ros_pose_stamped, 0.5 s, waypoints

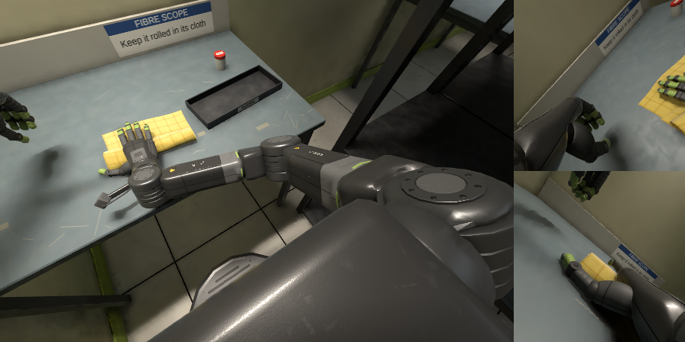R 556 48 781, 48 -2 -88, 88 -1 48, 86, tips 109 47 63, 27 143 97, 4 153 102, -18 145 97, -40 123 85. L 638 228 932, 0 0 -100, -95 30 0, 26, tips 15 -26 124, 21 -67 125, 4 -67 125, -12 -67 122, -27 -69 109. Base. Camera 87 -37 1323, 40 -30 -86, -54 -84 4
right_pose: {position: {x: 0.5563, y: 0.0479, z: 0.7811}, orientation: {x: 0.689, y: 0.681, z: 0.170, w: 0.182}}
right_gripper: {position: 0.0858}
right_thumb: {thumb_x: 0.1091, thumb_y: 0.0473, thumb_z: 0.0629}
right_index: {index_x: 0.0270, index_y: 0.1432, index_z: 0.0966}
right_middle: {middle_x: 0.0044, middle_y: 0.1531, middle_z: 0.1023}
right_ring: {ring_x: -0.0178, ring_y: 0.1446, ring_z: 0.0972}
right_little: {little_x: -0.0399, little_y: 0.1227, little_z: 0.0846}
left_pose: {position: {x: 0.6382, y: 0.2281, z: 0.9325}, orientation: {x: -0.593, y: 0.805, z: 0.001, w: 0.001}}
left_gripper: {position: 0.0256}
left_thumb: {thumb_x: 0.0153, thumb_y: -0.0263, thumb_z: 0.1241}
left_index: {index_x: 0.0209, index_y: -0.0670, index_z: 0.1255}
left_middle: {middle_x: 0.0041, middle_y: -0.0668, middle_z: 0.1253}
left_ring: {ring_x: -0.0122, ring_y: -0.0671, ring_z: 0.1219}
left_little: {little_x: -0.0273, little_y: -0.0691, little_z: 0.1093}
base: {forward: 0.0000, left: 0.0000, turn_left: 0.000}

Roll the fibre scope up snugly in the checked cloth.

right_pose: {position: {x: 0.5395, y: 0.0462, z: 0.8017}, orientation: {x: 0.690, y: 0.679, z: 0.163, w: 0.192}}
right_gripper: {position: 0.0925}
right_thumb: {thumb_x: 0.1125, thumb_y: 0.0410, thumb_z: 0.0593}
right_index: {index_x: 0.0271, index_y: 0.1431, index_z: 0.0967}
right_middle: {middle_x: 0.0044, middle_y: 0.1533, middle_z: 0.1022}
right_ring: {ring_x: -0.0180, ring_y: 0.1449, ring_z: 0.0978}
right_little: {little_x: -0.0399, little_y: 0.1226, little_z: 0.0847}
left_pose: {position: {x: 0.6393, y: 0.2282, z: 0.9317}, orientation: {x: -0.593, y: 0.805, z: 0.001, w: 0.000}}
left_gripper: {position: 0.0254}
left_thumb: {thumb_x: 0.0152, thumb_y: -0.0264, thumb_z: 0.1241}
left_index: {index_x: 0.0214, index_y: -0.0668, index_z: 0.1257}
left_middle: {middle_x: 0.0041, middle_y: -0.0667, middle_z: 0.1253}
left_ring: {ring_x: -0.0122, ring_y: -0.0672, ring_z: 0.1219}
left_little: {little_x: -0.0278, little_y: -0.0698, little_z: 0.1088}
